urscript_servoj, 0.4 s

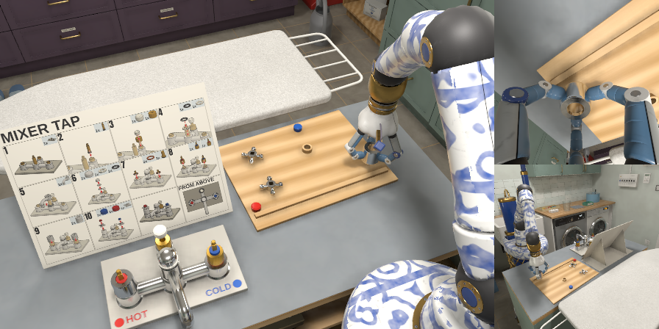R joints -2 34 -18 105 14 43 -53, 505 -95 50, 0 0 -100, 87 49 0, 36, tips 0 -27 132, 21 12 132, -23 13 132. Torso joints 532. Base. Camera -121 432 853, 64 -22 -73, -35 -94 -3
servoj([-0.0381, 0.5872, -0.3173, 1.8398, 0.2525, 0.7545, -0.9225])
rq_move(191)
set_thumb([0.000, -0.027, 0.132])
set_index([0.021, 0.012, 0.132])
set_middle([-0.023, 0.013, 0.132])
set_torso([0.532])
set_base([0.000, 0.000, 0.0000])

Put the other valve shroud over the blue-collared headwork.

servoj([-0.0402, 0.5811, -0.3198, 1.8363, 0.2492, 0.7653, -0.9182])
rq_move(218)
set_thumb([0.000, -0.017, 0.127])
set_index([0.007, 0.004, 0.124])
set_middle([-0.008, 0.005, 0.124])
